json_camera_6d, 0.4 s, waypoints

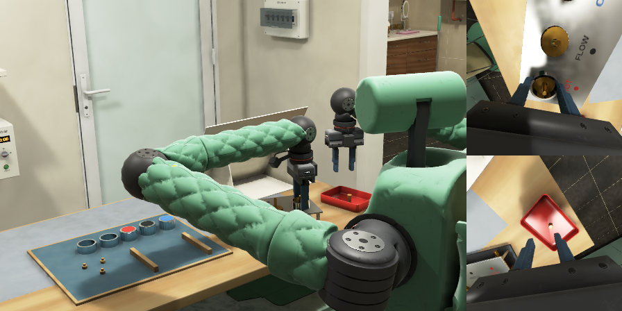R 345 37 1970, 3 96 29, 98 -8 17, 40. L 194 132 1806, 4 96 29, -22 -27 94, 50. Camera 737, -3 -96 -29
{"right": {"position": [0.345, 0.037, 1.970], "rotation": [-0.186, -0.280, 0.942, 0.982, -0.083, 0.170], "gripper": 0.040}, "left": {"position": [0.194, 0.132, 1.806], "rotation": [-0.974, 0.099, -0.202, -0.222, -0.274, 0.936], "gripper": 0.050}}

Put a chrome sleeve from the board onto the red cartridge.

{"right": {"position": [0.345, 0.036, 1.970], "rotation": [-0.186, -0.279, 0.942, 0.982, -0.083, 0.170], "gripper": 0.040}, "left": {"position": [0.194, 0.133, 1.806], "rotation": [-0.974, 0.099, -0.202, -0.222, -0.274, 0.936], "gripper": 0.069}}
